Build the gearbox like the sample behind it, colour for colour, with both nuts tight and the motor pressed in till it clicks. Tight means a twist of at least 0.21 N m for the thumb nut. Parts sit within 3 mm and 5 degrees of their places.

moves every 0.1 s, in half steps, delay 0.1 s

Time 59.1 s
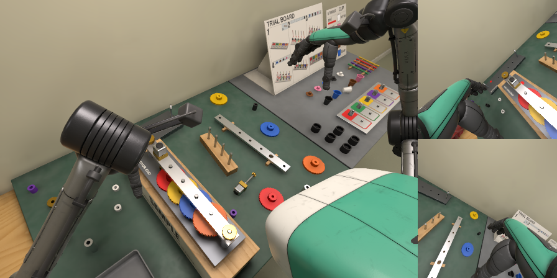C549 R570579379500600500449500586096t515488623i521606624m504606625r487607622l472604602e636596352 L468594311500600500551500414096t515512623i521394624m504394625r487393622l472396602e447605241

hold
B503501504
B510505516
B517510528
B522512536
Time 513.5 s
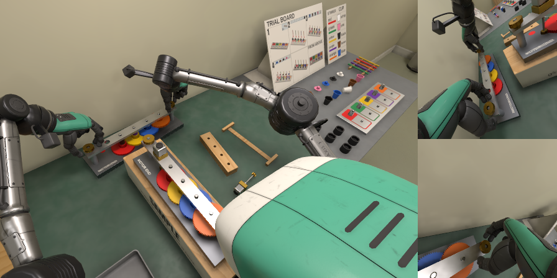C549 R477633402500600500507500600039t515520625i523574625m506574625r490540566l479539559e559593356 L426633351500600500444500417039t515480624i524427625m506426625r490460566l479461559e443612263

R503498500500436500500 L501498498500428500500
R503500500500424500500 L501500498500416500500e478498445
R500500500500416500500e559516526 L501500498500406500500
R500500500499410502500 L500498500501400498500
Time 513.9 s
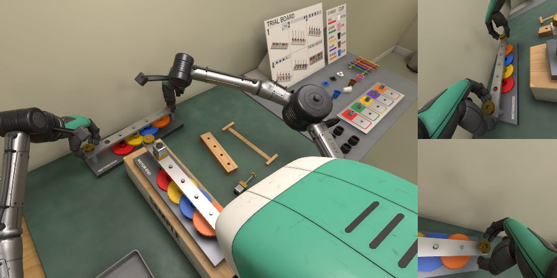C549 R478632402501600501454500589039t515520625i523574625m506574625r490540566l479539559e573595363 L426633351500600499502499400039t515480624i524427625m506426625r490460566l479461559e437613249

R502498501499408502500 L502496501501398498500
R502500501499410502500 L502496501500398500500
R502500501499412502500 L502498501499402502500e519472542
R500500503499418502500 L500498500499410502500
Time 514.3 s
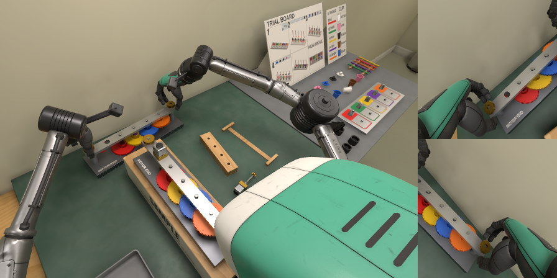C549 R478632402500600500412500547039t515520625i523574625m506574625r490540566l479539559e578601366 L426632351501600500564500423039t515480624i524427625m506426625r490460566l479461559e438610251

R500498500499428502500 L500498500500420500500
R500502497500442500500 L500500500500434500500
R498500499500456500500 L500500500497450500500
R500500500500476500500 L501498498497474500500
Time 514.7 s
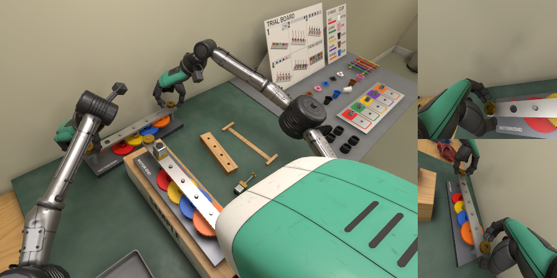C549 R478632403500600500400500491039t515520625i523574625m506574625r490540566l479539559e568606364 L426632351500600501597500477039t515480624i524427625m506426625r490460566l479461559e444606263

hold
L501498498500498500500
hold
hold
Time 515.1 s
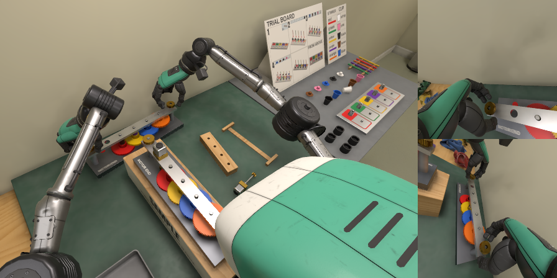C549 R478632402500600500401500484039t515520625i523574625m506574625r490540566l479539559e567606363 L426632351500600500599500484039t515480624i524427625m506426625r490460566l479461559e445606264

hold
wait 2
R502498501
hold
hold
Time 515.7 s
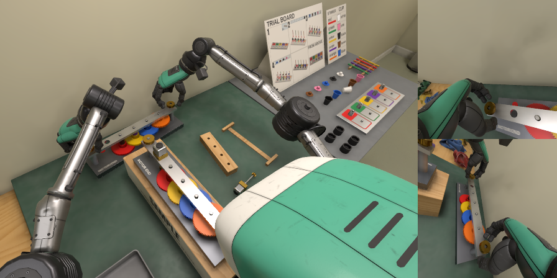C549 R478632403500600500401500485039t515520625i523574625m506574625r490540566l479539559e567606363 L426632351500600500599500484039t515480624i524427625m506426625r490460566l479461559e445606264

hold
Rt500506500i500496500m500495500 Lt500496500i500504500m500505500
hold
Rm500495500 Lt500496500i500504500m500505500
Rt500505500i500496500m500495500 Lt500496500i500504500m500505500
Rt500504500m500495500 Li500504500m500505500
